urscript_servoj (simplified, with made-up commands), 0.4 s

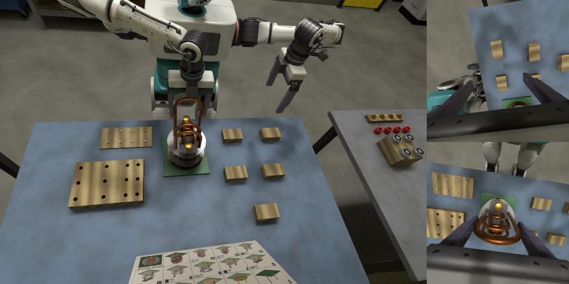R joints 134 13 -112 94 133 -80 67, 398 -20 261, 0 0 -100, -3 100 0, 101. L joints 130 69 -96 119 118 -109 -34, 330 308 281, 0 0 -100, 100 4 0, 128. Torso joints 326. Base. Camera 898 -77 872, -52 18 -84, 11 98 15
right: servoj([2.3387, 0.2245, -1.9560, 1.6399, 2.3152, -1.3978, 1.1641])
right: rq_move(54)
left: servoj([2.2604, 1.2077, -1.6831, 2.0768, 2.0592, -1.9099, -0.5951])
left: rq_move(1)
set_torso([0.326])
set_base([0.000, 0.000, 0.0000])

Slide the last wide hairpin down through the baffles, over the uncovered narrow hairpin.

right: servoj([2.2549, 0.2087, -2.0391, 1.7416, 2.2208, -1.2307, 1.2211])
right: rq_move(76)
left: servoj([2.2595, 1.2088, -1.6835, 2.0787, 2.0584, -1.9088, -0.5947])
left: rq_move(0)
set_base([0.000, 0.000, -0.0002])
